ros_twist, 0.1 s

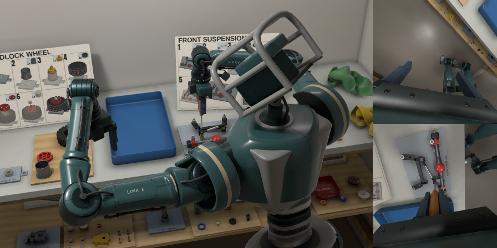R 500 -138 156, 0 0 -100, -91 42 0, 20. L 338 372 308, 0 0 -100, 0 -100 0, 110. Base. Camera -733 849 1213, 65 -49 -58, -61 -79 -3

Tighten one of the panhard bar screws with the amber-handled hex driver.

right_twist: {linear: {x: 0.000, y: 0.000, z: 0.000}, angular: {x: 0.00, y: 0.00, z: -2.16}}
right_gripper: {position: 0.015}
left_twist: {linear: {x: 0.000, y: 0.000, z: 0.000}, angular: {x: 0.00, y: 0.00, z: 0.00}}
left_gripper: {position: 0.110}
cmd_vel: {linear: {x: 0.000, y: 0.000}, angular: {z: 0.00}}
